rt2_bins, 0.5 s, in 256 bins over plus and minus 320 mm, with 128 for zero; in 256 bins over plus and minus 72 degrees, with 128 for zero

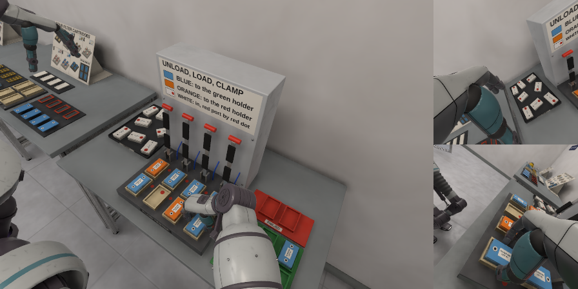R 524 -336 35, 0 0 -100, 2 100 0, 50, tips 21 23 153, 29 93 154, 6 93 154. L 556 271 441, 0 0 -100, -100 0 0, 119, tips 21 14 152, 30 -130 154, 6 -130 154. Base. Camera 224 -557 795, 62 35 -70, 54 -84 6

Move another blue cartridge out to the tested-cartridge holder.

0 128 128 134 128 128 128 190 129 133 127 128 125 127 128 127 127 128 128 128 128 128 128 0 128 128 128 128 128 128 128 128 128 128 128 128
